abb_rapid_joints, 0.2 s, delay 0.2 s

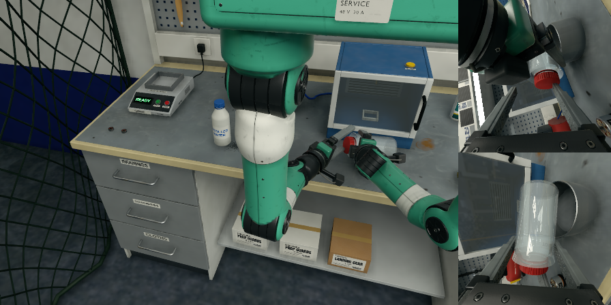R joints -37 11 77 -47 -37 -31, 474 27 99, 89 12 -44, -45 1 -89, 71. L joints -5 -6 84 107 -23 -31, 443 70 136, 89 -45 -8, 2 21 -98, 73. Torso joints 364. Base. Camera -462 81 786, 73 29 -62, 33 -94 -6
T_ROB_R: MoveAbsJ [-37.4,11.2,76.5,-47.2,-37.4,-30.9], vmax, fine, tool0;
T_ROB_R: g_MoveTo 70.7;
T_ROB_L: MoveAbsJ [-4.9,-5.5,83.8,106.8,-23.0,-31.4], vmax, fine, tool0;
T_ROB_L: g_MoveTo 73.0;
Set_torso [364.2];
Set_base [0.0,0.0,0.0];

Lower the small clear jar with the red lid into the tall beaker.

T_ROB_R: MoveAbsJ [-36.2,10.6,78.5,-42.4,-36.9,-33.2], vmax, fine, tool0;
T_ROB_R: g_MoveTo 63.1;
T_ROB_L: MoveAbsJ [-3.4,-6.1,85.0,104.0,-24.2,-28.8], vmax, fine, tool0;
Set_base [0.1,0.0,0.0];
